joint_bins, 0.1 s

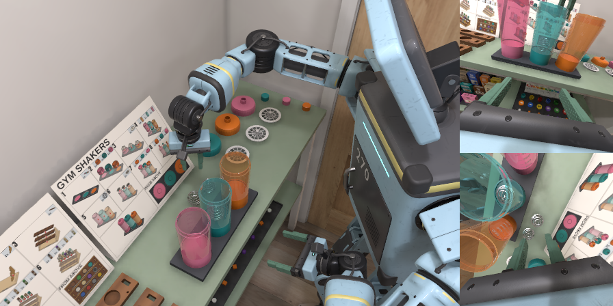R joints 104 33 -100 82 -84 84 139, 527 -200 187, -1 0 -100, 100 -1 -1, 36. L joints 67 33 -126 131 -41 -77 -78, 299 31 61, 78 -54 -31, -57 -82 0, 96. Torso joints 514. Base. Camera 500 602 1106, -7 -67 -74, -99 11 0

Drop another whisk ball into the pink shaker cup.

123 126 121 125 126 118 127 83 128 128 128 127 128 128 128 223 129 128 128 128
